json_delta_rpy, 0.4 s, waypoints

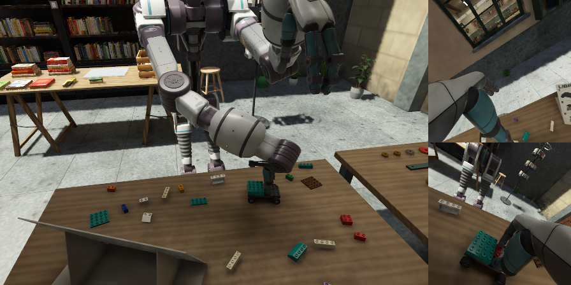R 626 142 57, 0 0 -100, -93 37 0, 13, tips 22 34 153, 23 80 154, 9 56 78. L 857 43 573, 0 0 -100, -100 0 0, 119, tips 21 14 152, 30 -130 154, 6 -130 154. Base. Camera 1313 -267 723, -83 23 -52, 27 96 -1

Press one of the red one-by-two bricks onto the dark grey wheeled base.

{"right": {"position": {"x": 1.7, "y": -1.6, "z": -9.9}, "rotation": {"roll": 0.2, "pitch": -0.2, "yaw": -0.5}, "grip": 0.00, "thumb": {"thumb_x": 1.9, "thumb_y": 25.8, "thumb_z": -8.2}, "index": {"index_x": 4.0, "index_y": -25.1, "index_z": -8.1}, "middle": {"middle_x": 0.0, "middle_y": 0.3, "middle_z": 0.1}}, "left": {"position": {"x": 1.5, "y": 0.2, "z": 0.2}, "rotation": {"roll": 0.0, "pitch": -0.2, "yaw": 0.0}, "thumb": {"thumb_x": -0.1, "thumb_y": 0.0, "thumb_z": 0.0}}}
